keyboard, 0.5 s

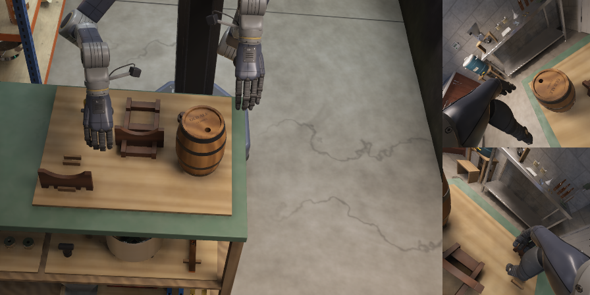R -189 1396 1038, 1 100 1, 11 1 -99, 41, tips 15 19 125, 21 75 126, 4 74 126, -13 74 122, -28 77 109. L 165 1261 1124, 0 100 0, -3 0 100, 96, tips 15 12 123, 21 -106 124, 4 -106 125, -13 -107 122, -28 -104 102. Base. Camera 1543, 7 80 59, 100 -9 0

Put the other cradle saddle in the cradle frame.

R> a62 f1 s52 x1
